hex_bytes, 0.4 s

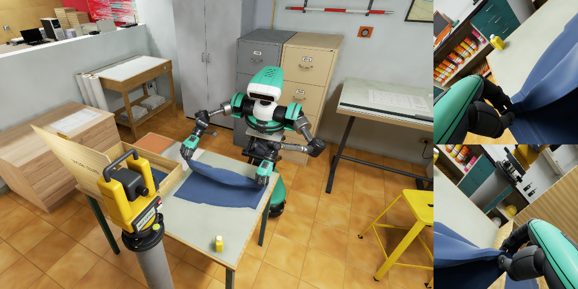R -174 876 1066, -27 94 -22, -38 -31 -87, 0, tips 16 43 122, 20 59 125, 5 56 124, -13 52 122, -28 54 109. L 225 948 939, -3 100 -5, 53 6 84, 2, tips 16 -40 123, 22 -57 126, 4 -57 125, -12 -51 122, -28 -53 109. Base. Camera 1862, -1 59 81, 100 1 0

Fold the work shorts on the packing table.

851985C0F67F7E2803FFF8008008008008008008008008008008008008008008007DD69E9F2800800800FFF800800800800800800800800800800800800800800800800800800
